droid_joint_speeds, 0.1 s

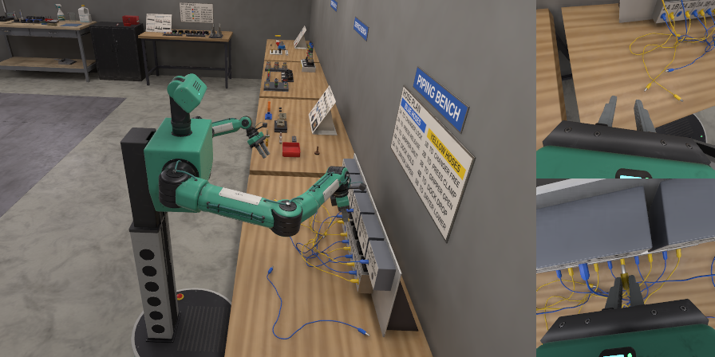R joints 85 19 -87 77 71 -82 60, 726 -55 237, 27 -1 -96, -1 -100 0, 13. L joints -45 50 55 121 86 -71 -30, 382 554 217, 56 -27 -79, -44 -90 0, 33. Torso joints 732. Base. Camera 387 -1402 1184, 1 87 -50, 100 1 3

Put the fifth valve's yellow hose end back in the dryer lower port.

[-0.01, -0.04, 0.01, -0.10, 0.00, 0.02, -0.06, 1.00, 0.00, 0.00, 0.00, 0.00, 0.00, 0.00, 0.00, 0.70, 0.000, 0.000, 0.000, 0.00]
